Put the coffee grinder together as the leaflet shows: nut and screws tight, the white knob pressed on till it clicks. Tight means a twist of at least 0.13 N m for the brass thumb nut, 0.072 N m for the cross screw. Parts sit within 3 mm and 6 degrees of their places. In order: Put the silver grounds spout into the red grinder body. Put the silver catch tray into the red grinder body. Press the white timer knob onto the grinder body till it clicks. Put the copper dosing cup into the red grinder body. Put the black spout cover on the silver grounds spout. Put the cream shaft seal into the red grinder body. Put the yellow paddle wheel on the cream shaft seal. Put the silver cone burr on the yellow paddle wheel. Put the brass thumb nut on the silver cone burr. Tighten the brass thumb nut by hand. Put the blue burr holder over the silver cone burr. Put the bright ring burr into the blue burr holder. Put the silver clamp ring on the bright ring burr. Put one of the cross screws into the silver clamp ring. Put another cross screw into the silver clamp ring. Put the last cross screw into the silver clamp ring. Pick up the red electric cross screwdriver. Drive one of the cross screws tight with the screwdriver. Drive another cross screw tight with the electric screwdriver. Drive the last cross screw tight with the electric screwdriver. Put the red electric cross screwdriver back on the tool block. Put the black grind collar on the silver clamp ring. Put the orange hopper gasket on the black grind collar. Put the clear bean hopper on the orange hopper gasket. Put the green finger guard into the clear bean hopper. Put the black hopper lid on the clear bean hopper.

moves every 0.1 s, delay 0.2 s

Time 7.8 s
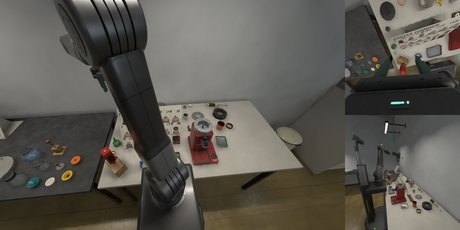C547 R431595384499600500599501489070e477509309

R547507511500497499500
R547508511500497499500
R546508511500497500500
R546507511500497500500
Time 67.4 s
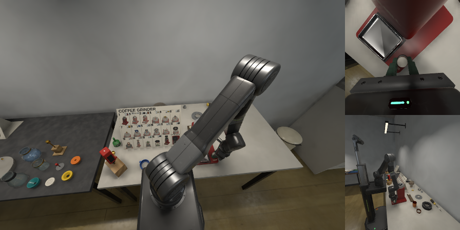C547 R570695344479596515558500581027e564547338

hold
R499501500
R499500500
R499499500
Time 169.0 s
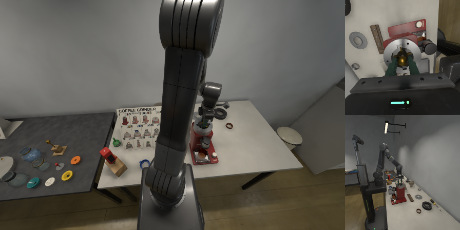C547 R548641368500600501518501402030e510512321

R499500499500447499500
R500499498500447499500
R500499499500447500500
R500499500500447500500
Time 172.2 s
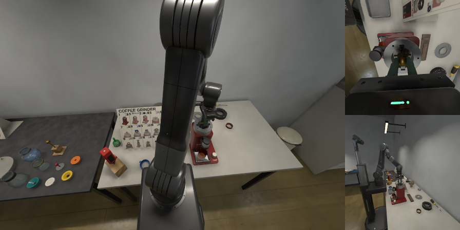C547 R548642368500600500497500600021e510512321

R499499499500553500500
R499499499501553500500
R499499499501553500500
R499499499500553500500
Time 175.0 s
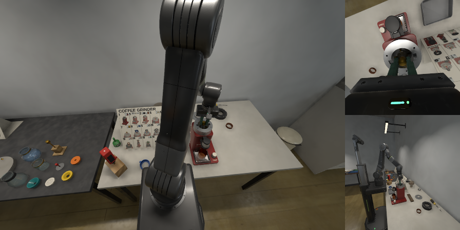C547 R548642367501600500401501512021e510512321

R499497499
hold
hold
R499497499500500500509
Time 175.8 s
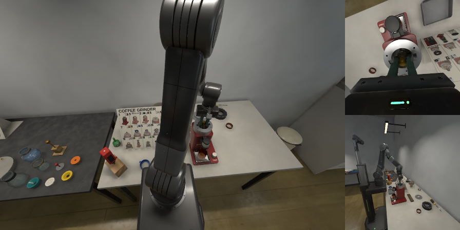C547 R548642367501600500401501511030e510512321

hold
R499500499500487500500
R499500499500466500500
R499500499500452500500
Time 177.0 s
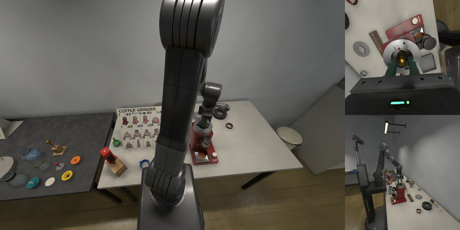C547 R548641367500600501498501400030e510512321

R499499499500447500500
R500499500500447500500
R500500499499447499500
R499500499500447499500
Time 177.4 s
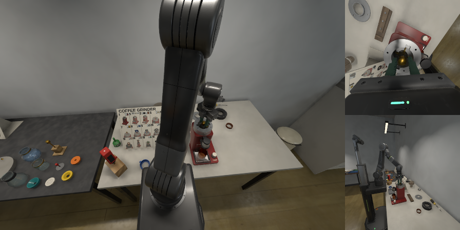C547 R548641368500600501571501430030e510512321

R499499499500447500500
R500499499500447500500
R500500500500447500500
R499500499500447500500
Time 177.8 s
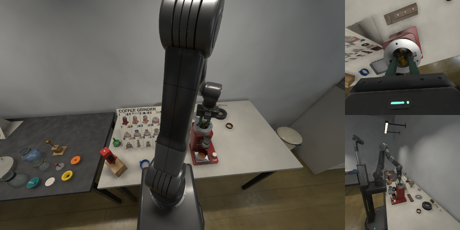C547 R548641368500600501600500504030e510512321

R499500499500447499500
R499499499500447499500
R499499500500447500500
R500499500500447500500
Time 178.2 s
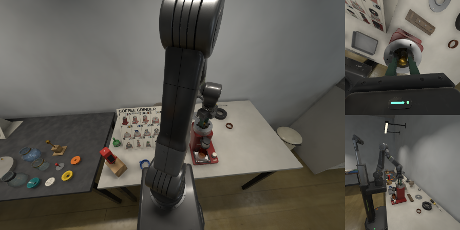C547 R548641367500600500566500575030e510512321

R500500499500447499500
R499500499500447499500
R499500499500447500500
R499499499500447500500
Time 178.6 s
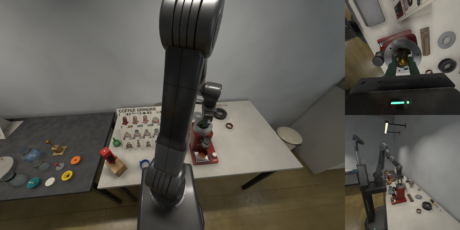C547 R548641367500600500501500600030e510512321

R500499500500447500500
R500499500500459500500
R500500499500481500500
R499500499500495500500
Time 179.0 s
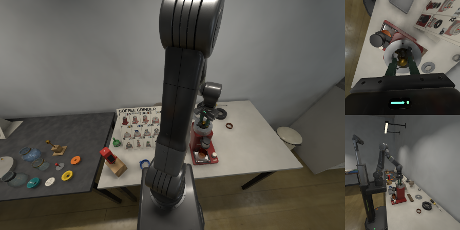C547 R548641367500600500426500567030e510512321

hold
hold
hold
hold
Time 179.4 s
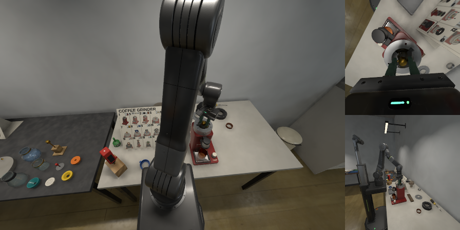C547 R548641367500600500423500564030e510512321

R500501500
hold
hold
hold
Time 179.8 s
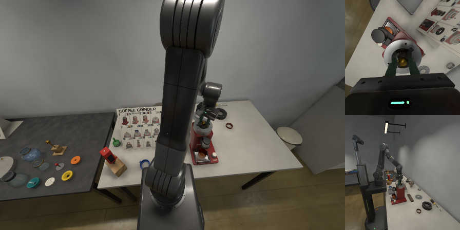C547 R548642367500600500423500564030e510512321

R499500499500500500489
hold
hold
R500500500500504500500
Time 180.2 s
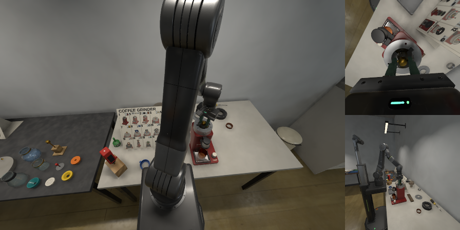C547 R548642367500600500423500564030e511512321

R500500499500523500500
R500500499501543500496
R500500499500551500500
R500500499500553500500
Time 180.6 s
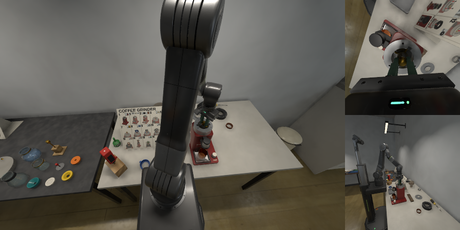C547 R548642368500600500449500586021e511512321

R500500499500553500500
R500500499500553500500
R500500499500553500500
R500499499500553500500
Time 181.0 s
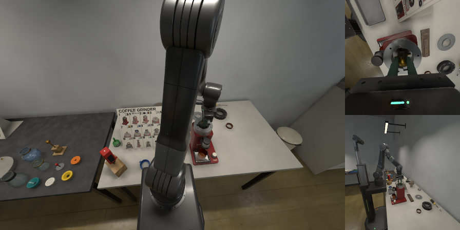C547 R548642368500600500527500596021e511512321

R500499499500553500500
R500499499500553500500
R500499499500553500500
R499499499500553500500
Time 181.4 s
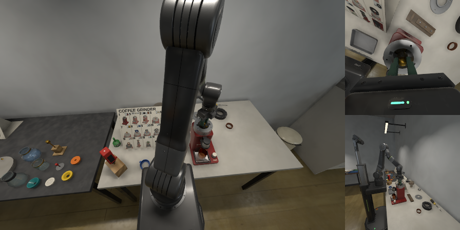C547 R548642368500600500589500546021e510512321

R500499499500553500500
R500499499500553500500
R499499499500553500500
R499499499501553500500
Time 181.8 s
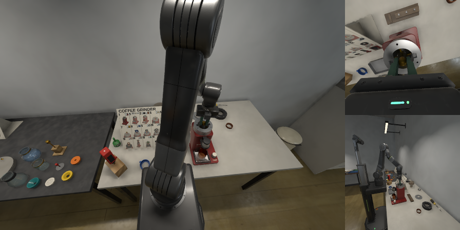C547 R548642368500600500597500477021e510512321

R499499499501553500500
R499499499500553501500
R499499498500553501500
R499499498501553500500
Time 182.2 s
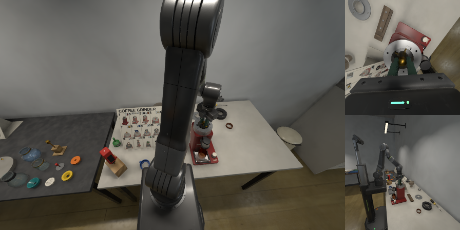C547 R548642368500600500541500409021e510512322

R499499499501553500500
R499499499500553500500
R499499499500553500500
R499499499501553500500
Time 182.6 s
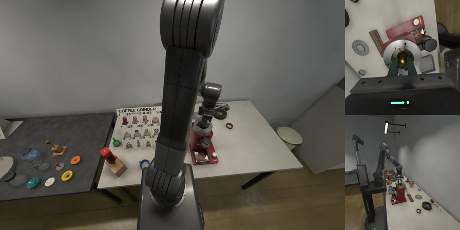C547 R548642367501600500462500407021e510512321

R499499499500554500500
R499499499500554500500
R499499499501553500500
R499499499501549500500
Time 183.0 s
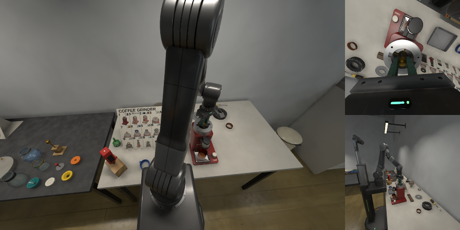C547 R548642367501600500407501465021e510512321

R499499499500530500500
R499499499500510500500
hold
hold
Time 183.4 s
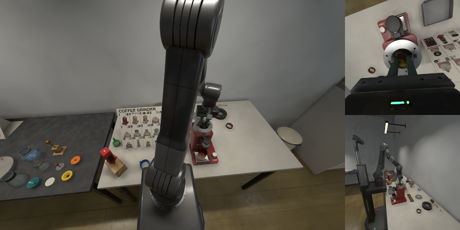C547 R548642367501600500401501511021e510512321

R499499499500500500515
R499499499500500500509
hold
hold
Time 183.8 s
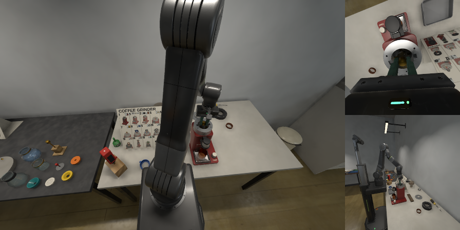C547 R548642367501600500401501511021e510512321

hold
hold
R499499500500488500500
R500499500500466500500
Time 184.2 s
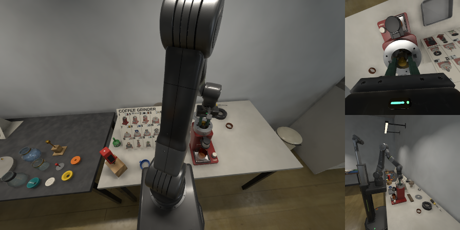C547 R548642367501600500401501511030e510512321

R500499499500452500500
R499500499500448500500
R499500499500447500500
R499500500500447500500
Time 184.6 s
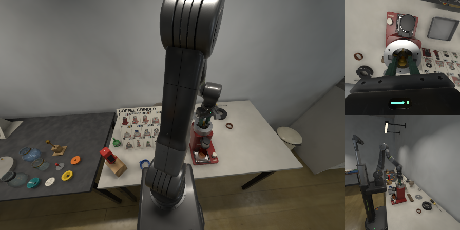C547 R548642367500600500414501449030e510512321

R499499500500447500500
R499499500500447500500
R500499499500447499500
R500500499500447499500
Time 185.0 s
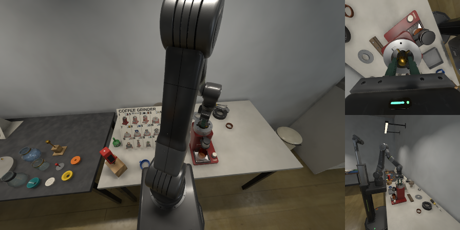C547 R548642368500600501468501405030e510512321

R499500499500447500500
R499500499500447500500
R500499500500447500500
R500499500500447500500
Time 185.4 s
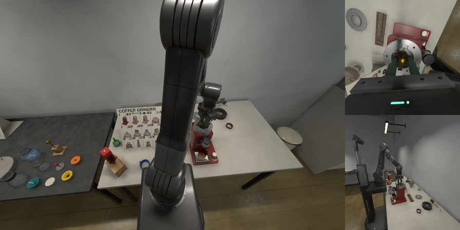C547 R548642368500600501547501412030e510512321

R500500499500447499500
R499500499500447499500
R499499499500447500500
R499499500500447500500
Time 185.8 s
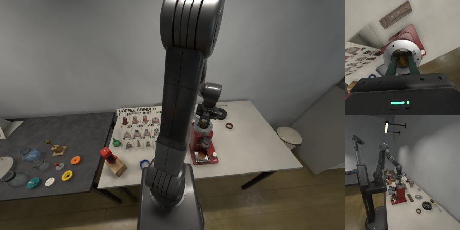C547 R548642368500600501599500483030e510512321

R500499500500447499500
R500499499500447499500
R499500499500447500500
R499500499500447500500
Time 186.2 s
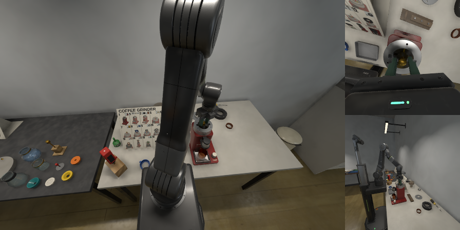C547 R548642368500600501580500560030e510512321

R499499499500447499500
R499499499500447499500
R499500499500447500500
R500500499500447500500
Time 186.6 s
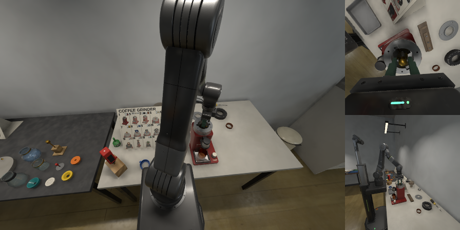C547 R547642368500600500511500599030e510512321

R500500499500447499500
R500500499500447499500
R499499500500459500500
R499499500500481500500
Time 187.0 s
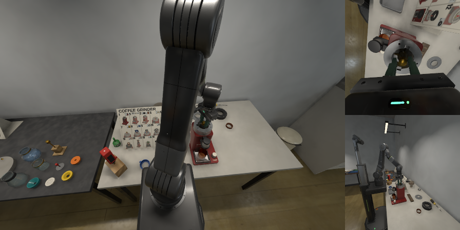C547 R548642367500600500435500576030e510512321

R499499499500495500500
hold
hold
R500500500500501500489
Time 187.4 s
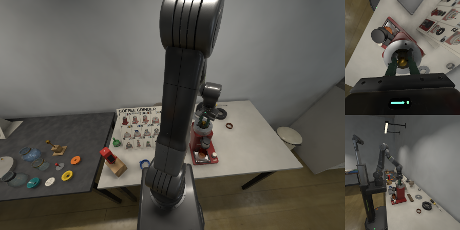C547 R547642367500600500423500563030e510512321

R500501500
hold
R499500500500504500500
R499499500500522500500
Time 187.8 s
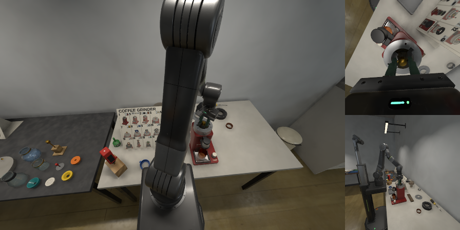C547 R548642367500600500423500564021e510512322

R499499500500542500497
R499499500500551500500
R499499500500553500500
R499499500500553500500
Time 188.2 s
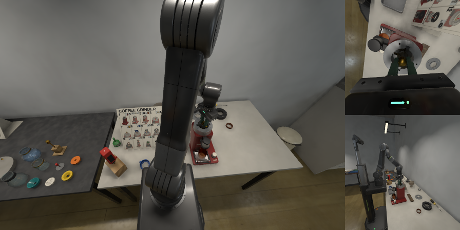C547 R547642368500600500457500590021e510512322

R500499500500553500500
R500499500500553500500
R499499500501554500500
R499499499501554500500
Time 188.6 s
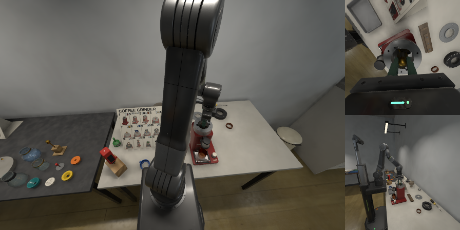C547 R548642368500600500546500589021e511512322

R499499499500553500500
R499499499500553500500
R499499499500553500500
R499499499500553501500
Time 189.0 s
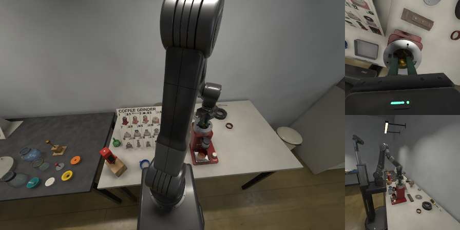C547 R548642368500600500596500527021e510512322

R499500500500553500505
R499500500500553500500
R499500499500554500500
R499499498501554500500
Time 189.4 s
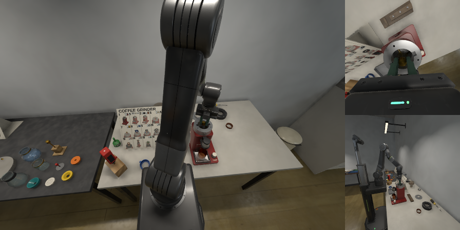C547 R548642368500600500586500450022e510512322

R499499499501553500500
R499499499500553500500
R499500499500554500500
R500500500500554500500
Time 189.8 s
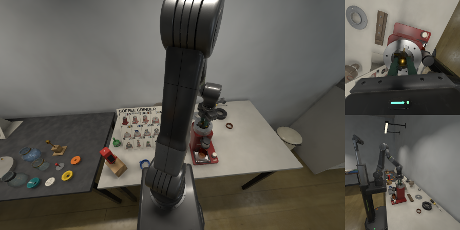C547 R548642368501600500523500403022e510512322

R500499499501554500500
R500499499501554500500
R499499499501553500500
R499499500500553500500
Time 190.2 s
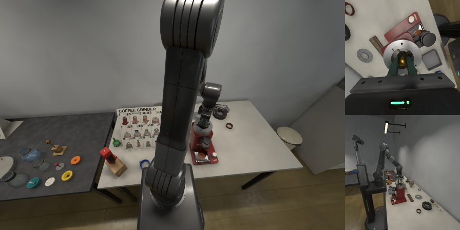C547 R548642367501600500444501417022e510512322

R499499500500554500500
R499500499501554500500
R499500499501550500500
R499500499500531500500
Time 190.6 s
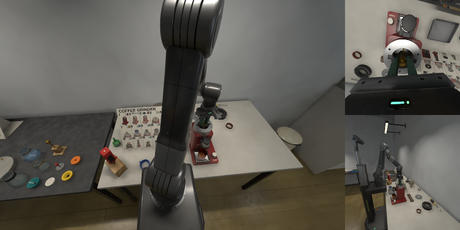C547 R548642368501600500401501483022e510512321

R499499499500511500500
hold
hold
R499499499500506500500
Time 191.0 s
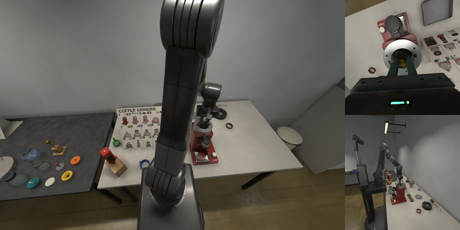C547 R548642367500600500401500511021e510512321

R499499499500511500506
R499499500500509500500
hold
hold
